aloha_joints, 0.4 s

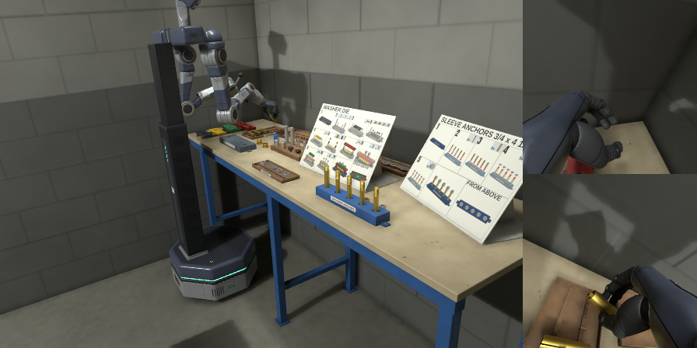R joints -32 14 -7 87 148 69 -125, 498 4 99, 16 3 -99, 97 -18 15, 14, tips 15 32 124, 24 62 125, 7 61 125, -10 42 56, -22 41 51. L joints -2 -5 -5 111 134 73 -64, 470 300 172, 71 3 -70, 5 -100 1, 26, tips 15 -26 124, 24 -67 125, 6 -67 125, -10 -40 66, -21 -39 59. Torso joints 745. Base. Camera -629 -1959 595, 43 83 -35, 87 -49 -8
[-0.033, -0.082, -0.092, 1.929, 2.334, 1.283, -1.113, 0.27, 0.015, -0.026, 0.124, 0.024, -0.067, 0.125, 0.006, -0.067, 0.125, -0.010, -0.040, 0.066, -0.021, -0.039, 0.059, -0.566, 0.244, -0.123, 1.519, 2.580, 1.205, -2.190, 0.15, 0.015, 0.032, 0.124, 0.024, 0.062, 0.125, 0.007, 0.061, 0.125, -0.010, 0.042, 0.056, -0.022, 0.041, 0.051, 0.745, 0.000, 0.000, 0.000]

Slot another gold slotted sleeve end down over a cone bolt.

[-0.036, -0.078, -0.095, 1.925, 2.331, 1.288, -1.125, 0.27, 0.015, -0.026, 0.124, 0.024, -0.067, 0.124, 0.006, -0.067, 0.124, -0.010, -0.040, 0.066, -0.021, -0.039, 0.059, -0.548, 0.083, -0.097, 1.705, 2.447, 1.112, -1.924, 0.00, 0.016, 0.042, 0.121, 0.023, 0.059, 0.124, 0.006, 0.055, 0.123, -0.011, 0.043, 0.056, -0.021, 0.041, 0.051, 0.745, 0.000, 0.000, 0.000]
